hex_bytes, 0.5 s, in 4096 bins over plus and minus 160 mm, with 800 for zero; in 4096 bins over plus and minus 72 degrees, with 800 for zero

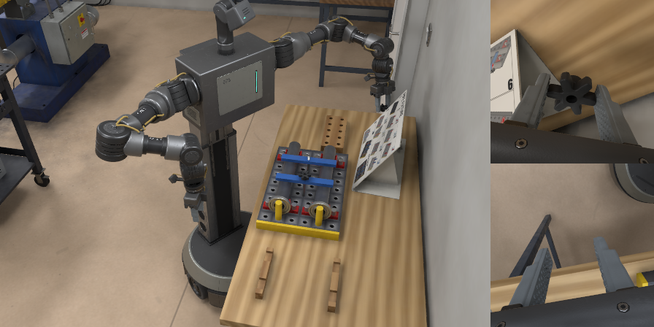R -206 1221 1204, 0 100 0, 23 0 97, 46. L 605 1273 1919, 11 98 -18, 87 -1 49, 47. Base. Camera 2238, -2 64 77, 100 3 0

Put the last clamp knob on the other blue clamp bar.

80080080080080080095F6BE2706DB8467FD937A95800800800
